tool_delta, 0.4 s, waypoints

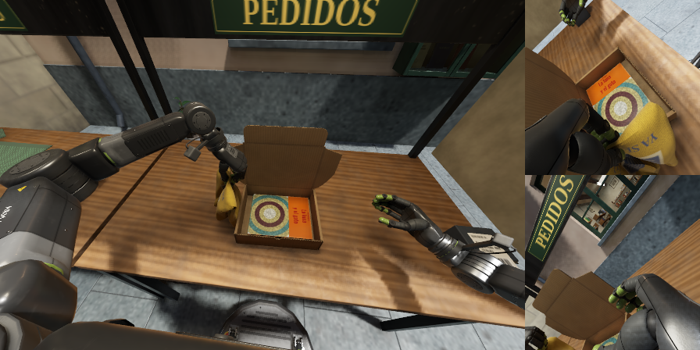R 343 431 279, -96 0 29, 29 0 96, 60, tips 15 9 125, 21 85 126, 4 84 125, -13 85 121, -27 87 109. L -105 427 382, -25 97 3, -97 -25 8, 0, tips 16 -36 125, 22 -51 126, 4 -50 125, -13 -47 122, -27 -49 109. Base. Camera 1464, 0 72 70, 100 0 0

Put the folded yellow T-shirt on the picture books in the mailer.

R500500500500500500501t500500500m500499500l500500500 L497343552469500500500t501475490i497514494m500505497r500500500l500500500 B500500500
